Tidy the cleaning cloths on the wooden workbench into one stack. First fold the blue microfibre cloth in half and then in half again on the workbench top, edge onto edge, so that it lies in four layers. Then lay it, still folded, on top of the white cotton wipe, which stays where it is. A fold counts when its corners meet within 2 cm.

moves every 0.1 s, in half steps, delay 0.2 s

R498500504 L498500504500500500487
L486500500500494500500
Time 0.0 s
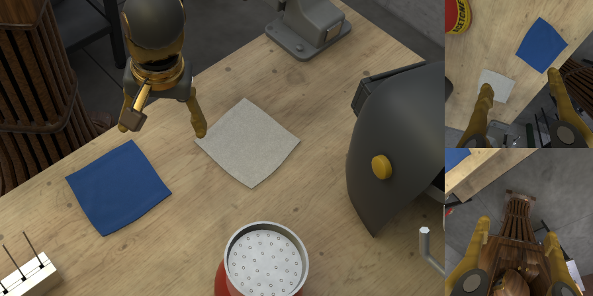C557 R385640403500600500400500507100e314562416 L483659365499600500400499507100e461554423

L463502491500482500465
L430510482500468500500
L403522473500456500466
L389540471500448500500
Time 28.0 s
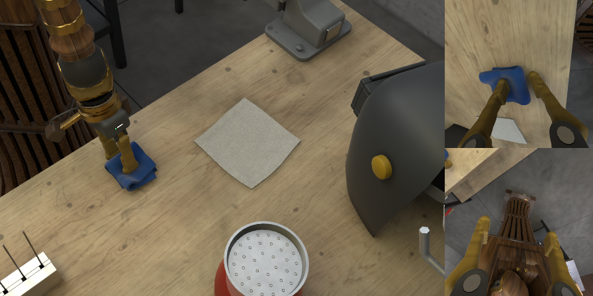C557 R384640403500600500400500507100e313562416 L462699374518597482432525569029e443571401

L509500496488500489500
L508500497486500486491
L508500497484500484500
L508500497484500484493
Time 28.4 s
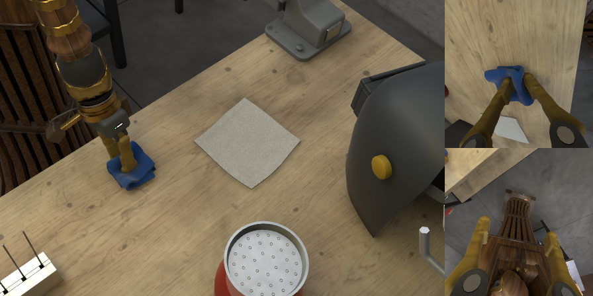C557 R384640403500600500400500507100e313562416 L464699373523594476434533567013e440572400

L506500498486500486494
L504498499487500487500
hold
L504496502495500496500
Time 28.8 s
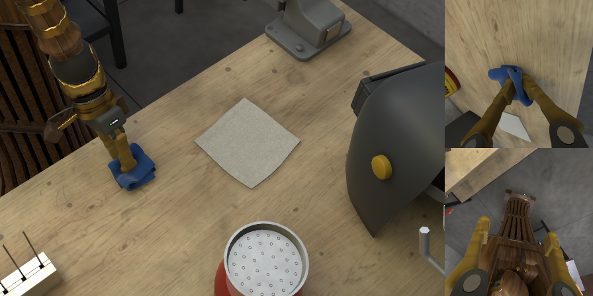C557 R384640403500600500400500507100e313562416 L464699372531589468438545564008e433575398

L504486502493500493500
L505472504488500489500
L502454503484500484500
L501440504484500484500
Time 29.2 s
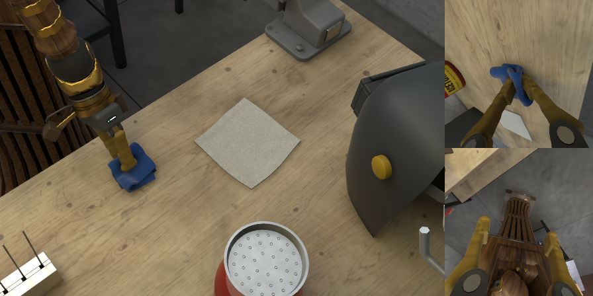C557 R384640402500600500400500507100e313562416 L465697372535586464440550562008e429575399

L501446504
L503458505
L503478505
hold
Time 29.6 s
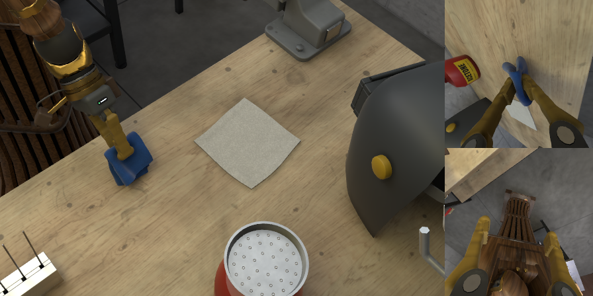C557 R384640403500600500400500507100e313562416 L464688372541581458444558558008e422570403

hold
hold
L502498503497500499500
hold
L502500503
